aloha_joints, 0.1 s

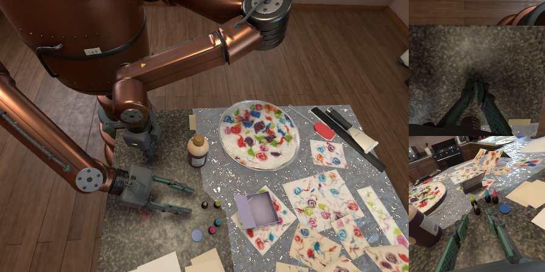R joints 109 -1 -133 52 -119 -27 -109, 619 322 57, 16 84 -52, 98 -19 0, 45. L joints 79 69 -88 133 82 -73 157, 450 210 33, -1 0 -100, -97 26 1, 5. Torso joints 455. Camera 763 323 684, -49 10 -87, 8 99 7
[1.387, 1.203, -1.544, 2.326, 1.425, -1.266, 2.733, 0.04, 1.907, -0.016, -2.322, 0.901, -2.083, -0.468, -1.908, 0.33, 0.455]

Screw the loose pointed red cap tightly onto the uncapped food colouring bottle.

[1.450, 1.241, -1.497, 2.343, 1.523, -1.306, 2.741, 0.00, 1.852, -0.083, -2.302, 0.783, -2.198, -0.458, -1.802, 0.27, 0.455]
